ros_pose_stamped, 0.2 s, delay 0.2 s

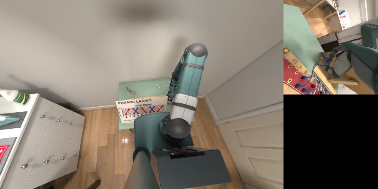R 343 -112 145, -13 41 -91, -99 -5 12, 0, tips 18 36 106, 21 49 107, 7 45 63. Base. Head -6 63. Camera 3 167 965, 45 -4 -89, -10 -100 0
pose: {position: {x: 0.3430, y: -0.1123, z: 0.1452}, orientation: {x: -0.700, y: 0.680, z: 0.191, w: 0.103}}
gripper: {position: 0.0000}
thumb: {thumb_x: 0.0180, thumb_y: 0.0357, thumb_z: 0.1064}
index: {index_x: 0.0213, index_y: 0.0487, index_z: 0.1072}
middle: {middle_x: 0.0065, middle_y: 0.0451, middle_z: 0.0630}
base: {forward: 0.0000, left: 0.0000, turn_left: 0.000}
head: {pan: -0.098, tilt: 1.101}

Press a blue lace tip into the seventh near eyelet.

pose: {position: {x: 0.3590, y: -0.0436, z: 0.1593}, orientation: {x: -0.784, y: 0.481, z: 0.361, w: 0.156}}
gripper: {position: 0.0003}
thumb: {thumb_x: 0.0178, thumb_y: 0.0428, thumb_z: 0.1031}
index: {index_x: 0.0209, index_y: 0.0418, index_z: 0.1023}
middle: {middle_x: 0.0065, middle_y: 0.0450, middle_z: 0.0629}
